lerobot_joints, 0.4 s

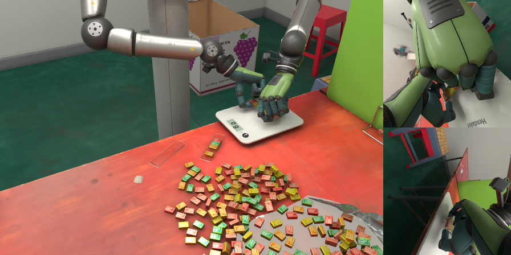R joints 36 8 -84 85 10 -35 -22, 446 178 27, 65 10 -75, -16 99 -1, 14, tips 17 25 106, 18 64 107, 6 44 67, -10 42 60, -22 40 54. L joints 24 46 -52 95 51 -35 -42, 525 207 26, 39 16 -91, -34 94 2, 13, tips 17 -27 107, 17 -65 108, 6 -44 67, -10 -42 59, -21 -40 54. Camera 1249 -231 623, -77 19 -61, 25 97 -1
{"right_j1.pos": 36.4, "right_j2.pos": 8.4, "right_j3.pos": -83.5, "right_j4.pos": 84.7, "right_j5.pos": 10.3, "right_j6.pos": -34.9, "right_j7.pos": -21.7, "right_grip.pos": 15, "right_thumb_x.pos": 17.0, "right_thumb_y.pos": 25.0, "right_thumb_z.pos": 106.1, "right_index_x.pos": 17.7, "right_index_y.pos": 63.9, "right_index_z.pos": 107.4, "right_middle_x.pos": 6.4, "right_middle_y.pos": 44.3, "right_middle_z.pos": 67.4, "right_ring_x.pos": -9.9, "right_ring_y.pos": 41.9, "right_ring_z.pos": 60.0, "right_little_x.pos": -21.7, "right_little_y.pos": 40.3, "right_little_z.pos": 54.2, "left_j1.pos": 24.0, "left_j2.pos": 45.9, "left_j3.pos": -51.7, "left_j4.pos": 94.9, "left_j5.pos": 50.5, "left_j6.pos": -35.2, "left_j7.pos": -42.1, "left_grip.pos": 13, "left_thumb_x.pos": 17.4, "left_thumb_y.pos": -27.0, "left_thumb_z.pos": 107.0, "left_index_x.pos": 17.5, "left_index_y.pos": -64.7, "left_index_z.pos": 107.7, "left_middle_x.pos": 6.1, "left_middle_y.pos": -44.2, "left_middle_z.pos": 66.6, "left_ring_x.pos": -10.1, "left_ring_y.pos": -42.0, "left_ring_z.pos": 59.3, "left_little_x.pos": -21.3, "left_little_y.pos": -40.4, "left_little_z.pos": 53.9}

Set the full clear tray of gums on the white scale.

{"right_j1.pos": 36.1, "right_j2.pos": 8.2, "right_j3.pos": -83.5, "right_j4.pos": 84.2, "right_j5.pos": 10.2, "right_j6.pos": -34.4, "right_j7.pos": -21.7, "right_grip.pos": 13, "right_thumb_x.pos": 17.0, "right_thumb_y.pos": 25.5, "right_thumb_z.pos": 105.5, "right_index_x.pos": 18.3, "right_index_y.pos": 61.4, "right_index_z.pos": 106.0, "right_middle_x.pos": 6.4, "right_middle_y.pos": 43.7, "right_middle_z.pos": 67.8, "right_ring_x.pos": -9.9, "right_ring_y.pos": 41.9, "right_ring_z.pos": 60.2, "right_little_x.pos": -21.5, "right_little_y.pos": 40.3, "right_little_z.pos": 54.2, "left_j1.pos": 23.9, "left_j2.pos": 45.7, "left_j3.pos": -51.9, "left_j4.pos": 94.3, "left_j5.pos": 50.5, "left_j6.pos": -34.9, "left_j7.pos": -42.4, "left_grip.pos": 10, "left_thumb_x.pos": 16.9, "left_thumb_y.pos": -28.0, "left_thumb_z.pos": 106.2, "left_index_x.pos": 17.9, "left_index_y.pos": -60.8, "left_index_z.pos": 106.1, "left_middle_x.pos": 6.1, "left_middle_y.pos": -44.2, "left_middle_z.pos": 68.1, "left_ring_x.pos": -10.1, "left_ring_y.pos": -41.1, "left_ring_z.pos": 59.7, "left_little_x.pos": -21.0, "left_little_y.pos": -40.1, "left_little_z.pos": 54.0}
